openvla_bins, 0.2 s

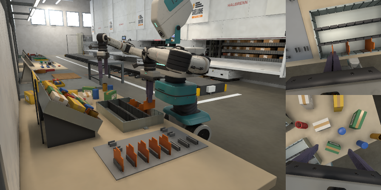R -285 -149 1446, -1 97 25, 9 -25 96, 128. L 36 28 1094, -1 97 25, -52 -22 83, 2. Base. Camera 1259, 1 -97 -25

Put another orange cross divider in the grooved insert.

128 128 128 128 128 128 255 128 132 129 128 128 128 0 128 128 128
